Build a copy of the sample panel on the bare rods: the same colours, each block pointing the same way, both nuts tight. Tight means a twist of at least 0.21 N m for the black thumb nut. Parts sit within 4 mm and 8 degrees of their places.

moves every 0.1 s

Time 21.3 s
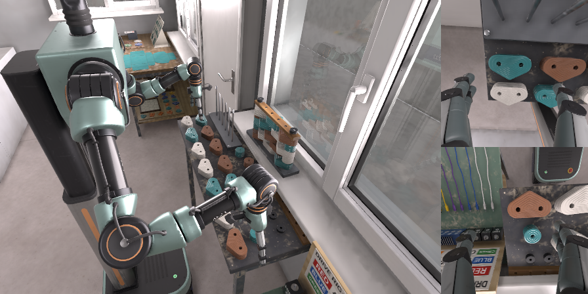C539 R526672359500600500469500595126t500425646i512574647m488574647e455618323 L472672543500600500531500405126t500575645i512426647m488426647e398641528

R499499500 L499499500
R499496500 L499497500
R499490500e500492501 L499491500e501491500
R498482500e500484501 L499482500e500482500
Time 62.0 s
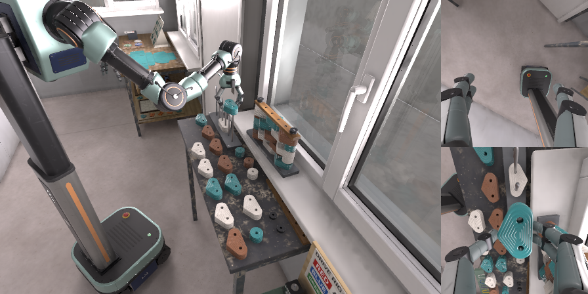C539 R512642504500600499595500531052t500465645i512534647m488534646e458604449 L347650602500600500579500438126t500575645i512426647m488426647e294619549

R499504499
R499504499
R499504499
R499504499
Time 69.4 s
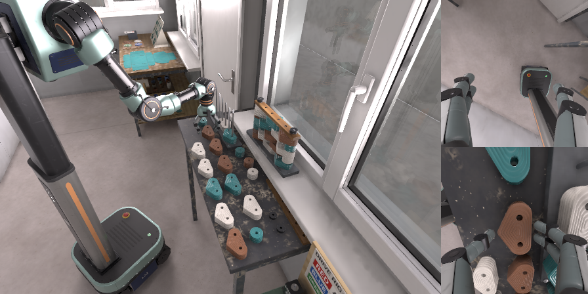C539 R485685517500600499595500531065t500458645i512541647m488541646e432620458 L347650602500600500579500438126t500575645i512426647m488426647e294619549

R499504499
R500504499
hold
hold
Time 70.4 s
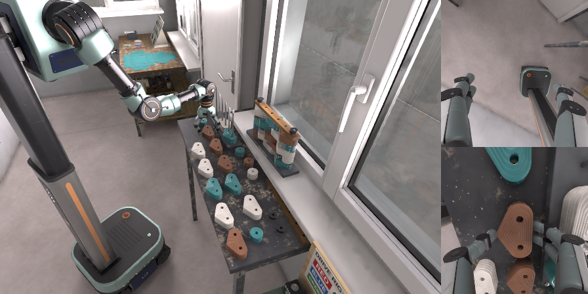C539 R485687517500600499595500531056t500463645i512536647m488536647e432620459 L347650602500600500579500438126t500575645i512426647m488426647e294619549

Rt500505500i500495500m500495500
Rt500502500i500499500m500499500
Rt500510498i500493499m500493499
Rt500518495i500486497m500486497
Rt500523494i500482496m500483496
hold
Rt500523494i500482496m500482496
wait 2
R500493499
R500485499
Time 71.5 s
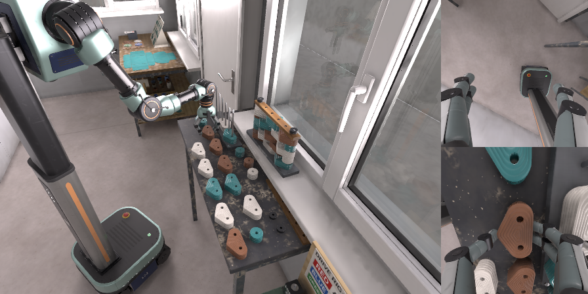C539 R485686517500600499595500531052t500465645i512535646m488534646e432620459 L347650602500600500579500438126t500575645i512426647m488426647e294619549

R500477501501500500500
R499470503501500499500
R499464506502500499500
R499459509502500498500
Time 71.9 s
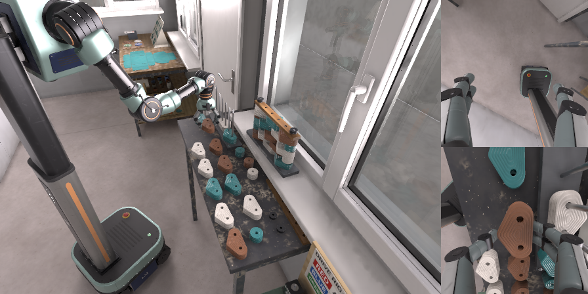C539 R485675519501600501595499531052t500465645i512535646m488534646e433619458 L347650602500600500579500438126t500575645i512426647m488426647e294619549

R499457511502500498500
R498457514503500497500
R497459517504500497500
R497460519504500497500
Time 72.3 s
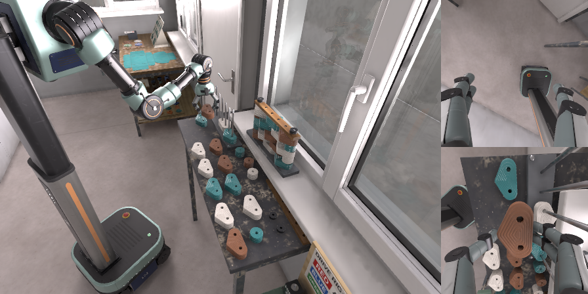C539 R485660524504600505595494531052t500465645i512535646m488534646e433619461 L347650602500600500579500438126t500575645i512426647m488426647e294619549

R498460522503500497500
R499462524503499497500
R502463527503499497500
R505467528
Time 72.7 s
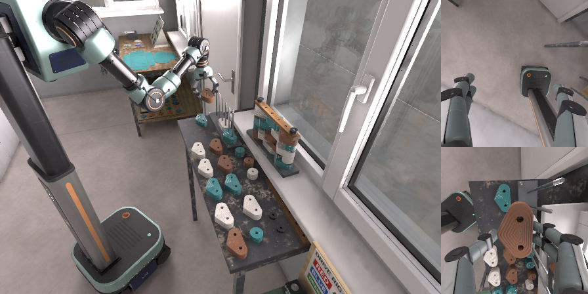C539 R485642535509599510594488531052t500465645i512535646m488534646e434615472 L347650602500600500579500438126t500575645i512426647m488426647e294619549

R513474530498500502500
R520481531495499504500
R524489527494499505500
R522497519494500505500
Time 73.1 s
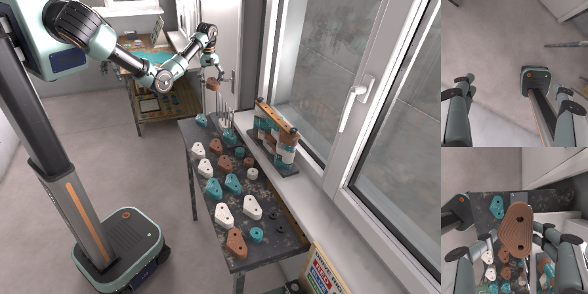C539 R491634547505600506594493532052t500465645i512535646m488534646e442602487 L347650602500600500579500438126t500575645i512426647m488426647e294619549

R517502511496500504500
R509505505497500502500
R503504501
hold
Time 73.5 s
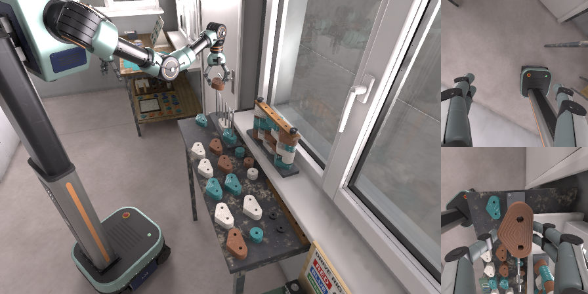C539 R497637552500600498595501532052t500465645i512535646m488534646e446594493 L347650602500600500579500438126t500575645i512426647m488426647e293619549

R499498499501500500500
hold
hold
hold
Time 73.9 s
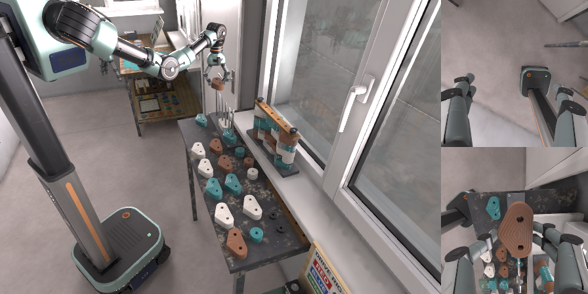C539 R497637552500600499595501532052t500465645i512535646m488534646e446594493 L347650602500600500579500438126t500575645i512426647m488426647e293619549

hold
R498499498
R497500496
R497501496
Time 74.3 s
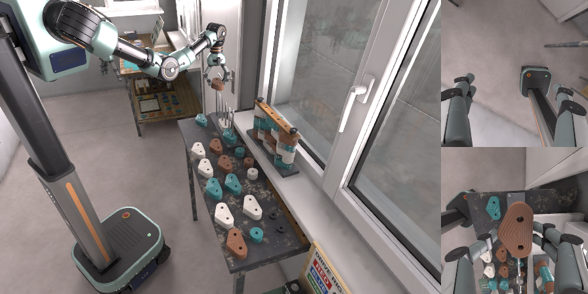C539 R497637551500600499595500532052t500465645i512535646m488534646e446595492 L347650602500600500579500438126t500575645i512426647m488426647e293619549

R498502497
R499504498
R499504498
R499504498
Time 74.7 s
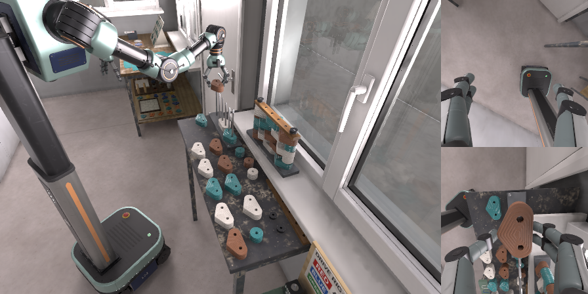C539 R496639551500600499595500532052t500465645i512535646m488534646e446596492 L347650602500600500579500438126t500575645i512426647m488426647e293619549

R499504498
R499504498
R499504499
R499504499
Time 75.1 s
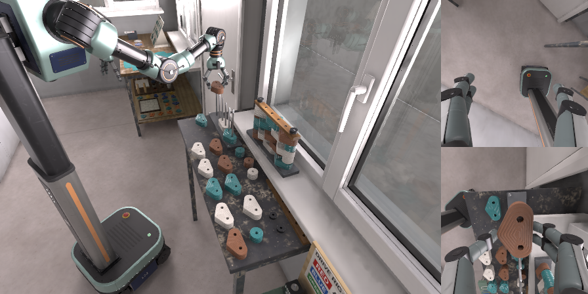C539 R496641551500600499595500532052t500465645i512535646m488534646e445596491 L347650602500600500579500438126t500575645i512426647m488426647e293619549

R499504499
R499504499
R499504499
R499504498
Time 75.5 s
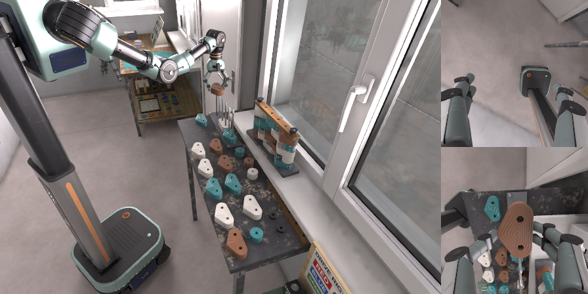C539 R496644551500600499595500532052t500465645i512535646m488534646e445596491 L347650602500600500579500438126t500575645i512426647m488426647e293619549

R499504498
R499503498
hold
hold
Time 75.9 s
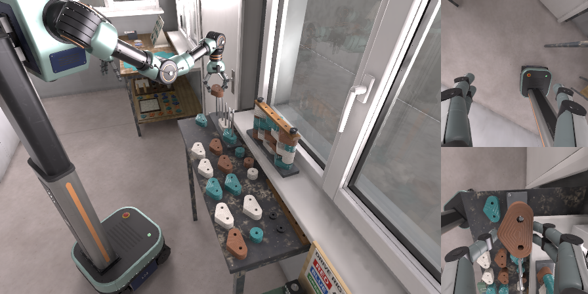C539 R496646551500600499595500532052t500466645i512535646m488534646e445597491 L347650602500600500579500438126t500575645i512426647m488426647e293619549

hold
R499502498
R499507498
R499512498
R499515498
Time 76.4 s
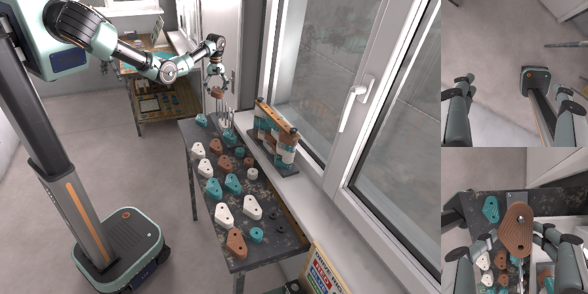C539 R496649551500600499595500532052t500466645i512535646m488534646e445597491 L347650602500600500579500438126t500575645i512426647m488426647e293619549

R499519498
R499521497
R499522497
R498523497
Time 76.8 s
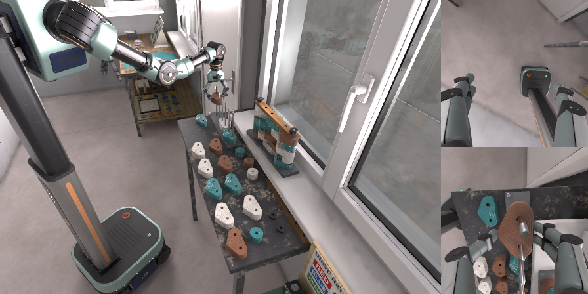C539 R496656551500600499595500532052t500466645i512535646m488534646e444598490 L347650602500600500579500438126t500575645i512426647m488426647e293619549

R498521498
R498518498
R498513498
R498509498
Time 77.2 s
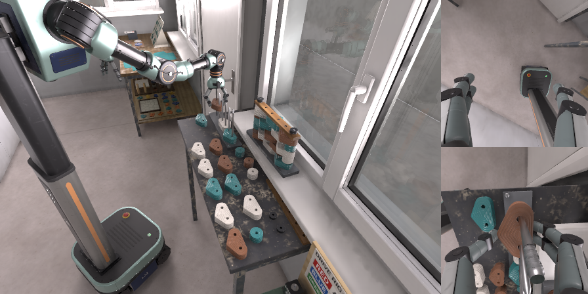C539 R496666551500600499595500532052t500466645i512535646m488535646e444597491 L347650602500600500579500438126t500575645i512426647m488426647e293619549

hold
R498500498
hold
hold
R498499498t500517497i500486498m500486498
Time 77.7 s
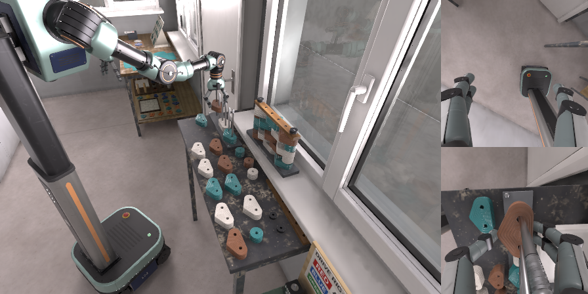C539 R496667551500600499595500532052t500466645i512535646m488535646e444597491 L347650602500600500579500438126t500575645i512426647m488426647e293619549

Rt500506499i500495499m500495499
Rt500499500i500501500m500501500
Rt500498500i500502500m500502500
Rt500497500i500502500m500502500
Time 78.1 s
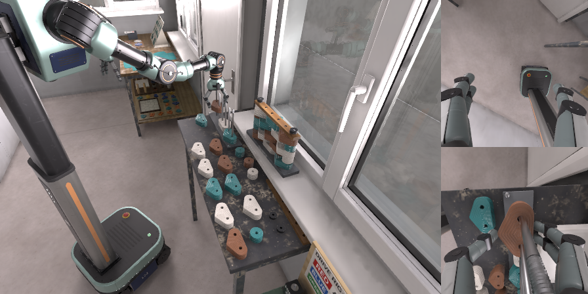C539 R496668551500600499595500532057t500464645i512538647m488538647e444597491 L347650602500600500579500438126t500575645i512426647m488426647e293619549

Rt500496500i500503500m500503500
Rt500496500
Ri500501500
hold
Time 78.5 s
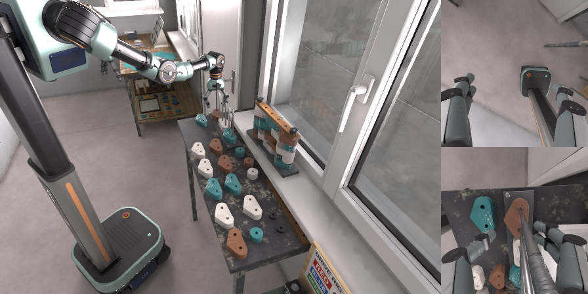C539 R496667551500600499595500532063t500460645i512540647m488540646e444597491 L347650602500600500579500438126t500575645i512426647m488426647e293619549

Rt500499500
hold
hold
R500492499t500499500i500501500
R500485499
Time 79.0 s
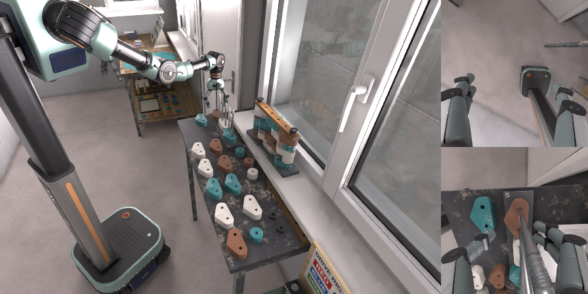C539 R496667551500600499595500532063t500459645i512540647m488540646e444597491 L347650602500600500579500438126t500575645i512426647m488426647e293619549

R500478499
R500472499
R500463498
R498457495
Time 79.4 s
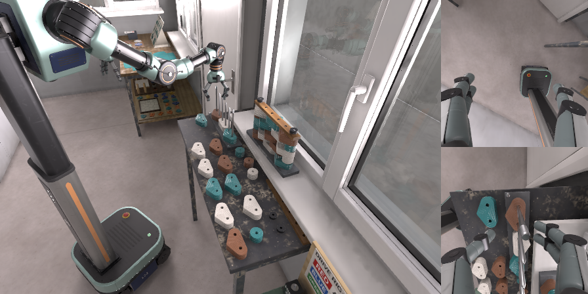C539 R496655551500600499595500532064t500459645i512540647m488540646e444598490 L347650602500600500579500438126t500575645i512426647m488426647e293619549

R495456488501500499500
R491460480502500498500
R487472470503500497500
R485485462504500496500
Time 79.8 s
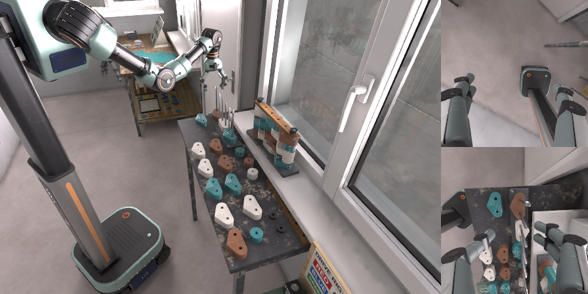C539 R493639544503600503595496532064t500459645i512540647m488540646e442604484 L347650602500600500579500438126t500575645i512426647m488426647e293619549

R484497456503500497500
R485505454502501498500
R486511456501501499500
R486514459
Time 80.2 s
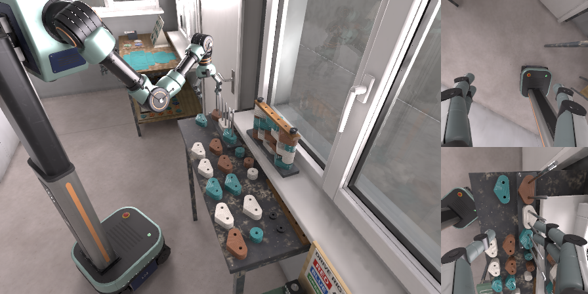C539 R487640526508599507595491531064t500459645i512540647m488540646e438615465 L347650602500600500579500438126t500575645i512426647m488426647e293619549

R488516460
R489518460
R490520460499500502500
R489522459498500503500
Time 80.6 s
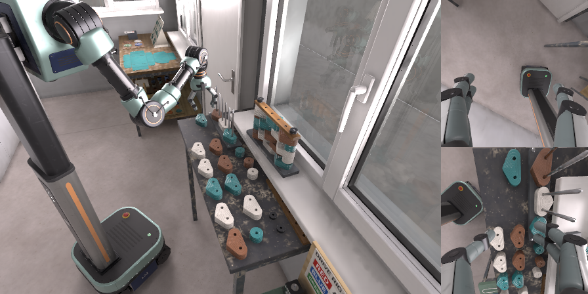C539 R482648509507600506595492531064t500459645i512540647m488540646e437618444 L347650602500600500579500438126t500575645i512426647m488426647e294619549

R489524460498500503500
R490526462498500502500
R492528464498500502500
R493531467498500502500
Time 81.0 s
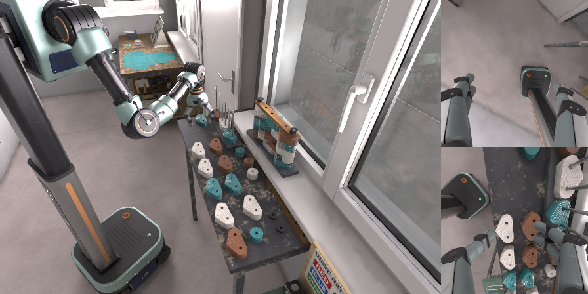C539 R478659493503600503595496532064t500459645i512540647m488540646e437616424 L347650602500600500579500438126t500575645i512426647m488426647e294619549

R494534472498501502500
R494537476498501502500
R495534483499500502500
R496530489
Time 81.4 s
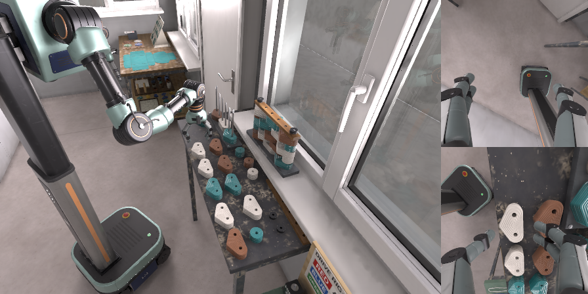C539 R476674483500600500595500531064t500459645i512540647m488540646e433614416 L347650602500600500579500438126t500575645i512426647m488426647e294619549

R497522494
R498515497499500500500
R498508499
hold
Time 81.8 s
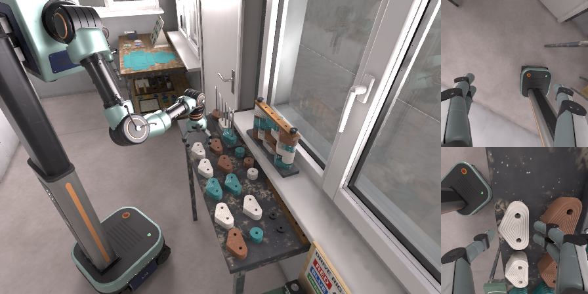C539 R476682482500600499595500531064t500459645i512540647m488540646e430616417 L347650602500600500579500438126t500575645i512426647m488426647e294619549

hold
hold
R499500499
R499501499
R498503499
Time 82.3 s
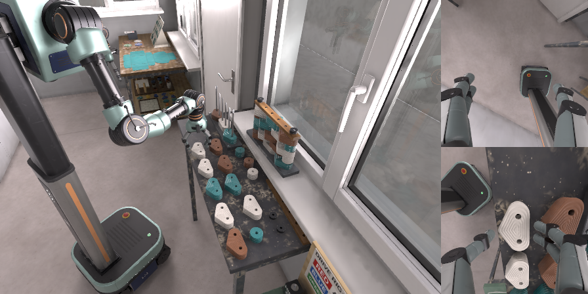C539 R476682482500600500595500531064t500459645i512540647m488540646e430616417 L347650602500600500579500438126t500575645i512426647m488426647e294619549

R498504499
R498505499
R499505499
R499505499
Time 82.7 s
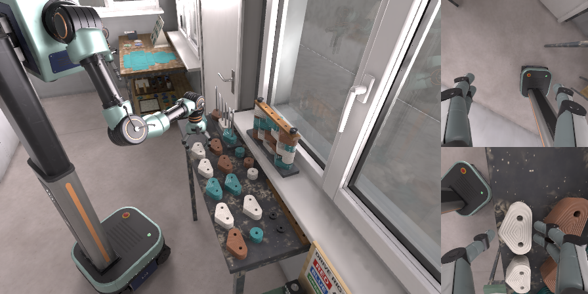C539 R475684481500600499595500531064t500459645i512540647m488540646e429617418 L347650602500600500579500438126t500575645i512426647m488426647e294619549

R499504499
R499504500
R499504500
hold
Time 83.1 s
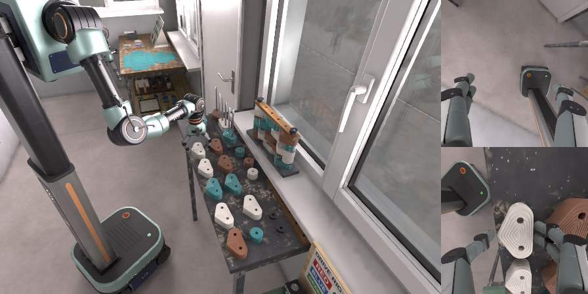C539 R475687482500600500595500531064t500459645i512540647m488540646e428618419 L347650602500600500579500438126t500575645i512426647m488426647e294619549

hold
R500499499t500501500i500499500m500499500
Rt500505500i500495500m500495500
hold
Rt500505500i500495500m500495500
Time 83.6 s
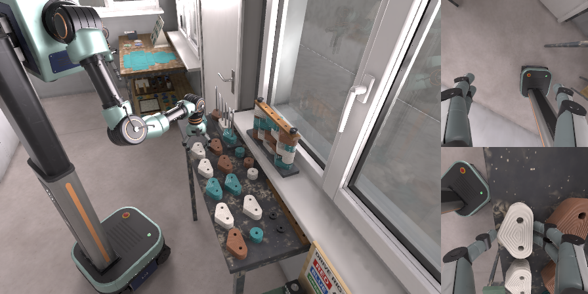C539 R475687482500600500595500531057t500463645i512537647m488537647e428618419 L347650602500600500579500438126t500575645i512426647m488426647e294619549

Rt500505500i500495500m500499500
Rt500501500i500499500
Rt500509499i500493499m500493499
Rt500517496i500487497m500486497
Rt500522494i500482496m500482496
Rm500483497
Rt500523494i500482497m500482497
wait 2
R499493499
R499487500
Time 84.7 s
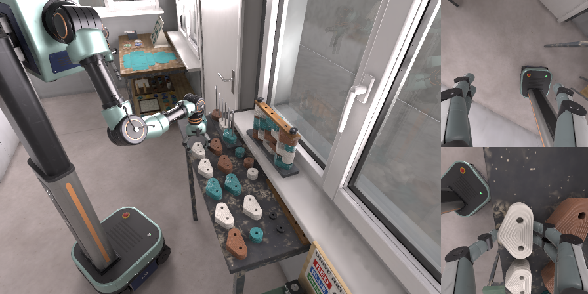C539 R475686481500600500595500531052t500465645i512535647m488535646e428617419 L347650602500600500579500438126t500575645i512426647m488426647e294619549

R500479502501500500500
R501473505501500499500
R502465509501500498500
R502461514502500498500
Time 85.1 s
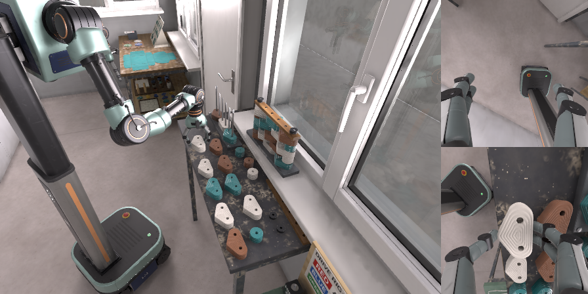C539 R476676484501600501595499531052t500465645i512535647m488535646e431615417 L347650602500600500579500438126t500575645i512426647m488426647e294619549

R504462519502500498500
R507465524502500498500
R508467528502500497500
R508468529503500497500
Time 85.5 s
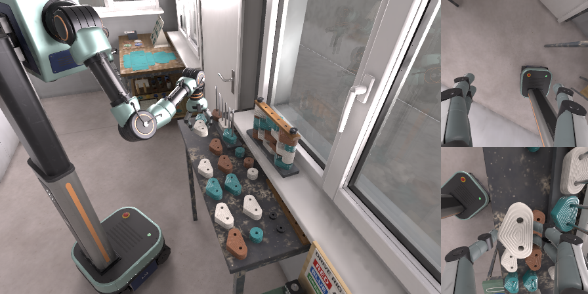C539 R479661494505600504595494531052t500465645i512535647m488535646e436616424 L347650602500600500579500438126t500575645i512426647m488426647e294619549

R507470530503500497500
R507472531503500497500
R507473532502500497500
R509473533502500497500
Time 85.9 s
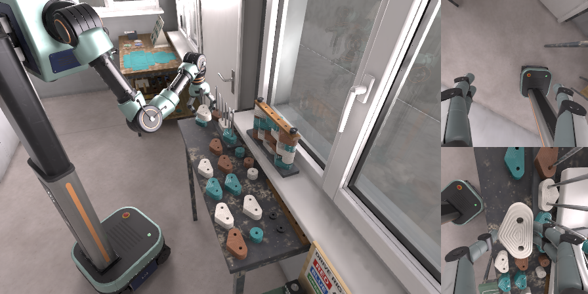C539 R482649507509599508595489531052t500465645i512535647m488535646e437619440 L347650602500600500579500438126t500575645i512426647m488426647e294619549

R509475534502500498500
R509477533
R512478535
R515481536499500501500
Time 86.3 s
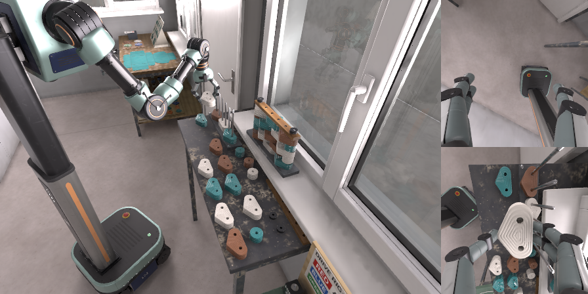C539 R487640522510599509594488530052t500465645i512535647m488535646e438617459 L347650602500600500579500438126t500575645i512426647m488426647e294619549

R519486535497500503500
R522490533496500505500
R522496527495500505500
R520501521495500504500
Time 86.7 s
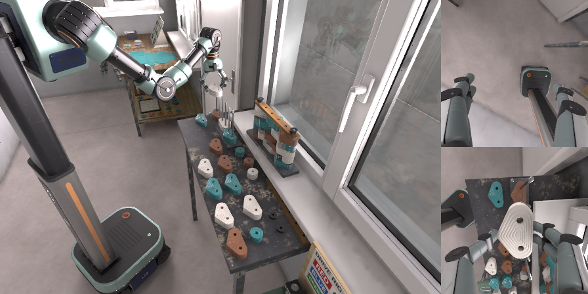C539 R494636535504600504595495531052t500466645i512535647m488535646e445606478 L347650602500600500579500438126t500575645i512426647m488426647e294619549

R514507512497500503500
R507508505499500502500
R502505500
R500500499
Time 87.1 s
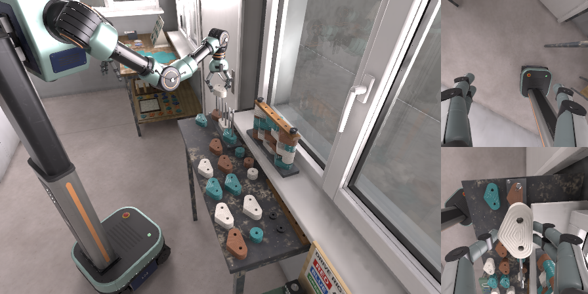C539 R500640540499600499595501531052t500466645i512535647m488535646e448601483 L347650602500600500579500438126t500575645i512426647m488426647e293619549

hold
hold
hold
R500499499
R501500498
